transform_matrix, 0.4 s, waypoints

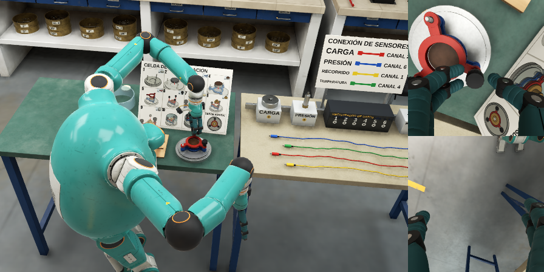R 297 -383 162, 0 0 -100, 0 100 0, 126, tips 0 -75 146, 12 74 147, -12 74 147. L 397 169 83, -2 -1 -100, 9 100 -1, 32, tips 0 25 145, 12 -24 147, -12 -25 146. Base. Camera -185 -1083 1260, 34 67 -66, 91 -42 4
right matrix: -1.000 -0.002 -0.004 0.297 -0.002 1.000 0.001 -0.383 0.004 0.001 -1.000 0.162; gripper: 0.126; thumb: 0.000 -0.075 0.146; index: 0.012 0.074 0.147; middle: -0.012 0.074 0.147
left matrix: -0.996 0.091 -0.017 0.397 0.091 0.996 -0.012 0.169 0.016 -0.014 -1.000 0.083; gripper: 0.032; thumb: 0.000 0.025 0.145; index: 0.012 -0.024 0.147; middle: -0.012 -0.025 0.146
base: 0.000 0.000 0.000

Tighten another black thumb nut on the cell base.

left matrix: -0.998 0.052 -0.018 0.398 0.052 0.999 -0.016 0.169 0.017 -0.017 -1.000 0.084; gripper: 0.028; thumb: 0.000 0.021 0.145; index: 0.012 -0.019 0.147; middle: -0.012 -0.021 0.146
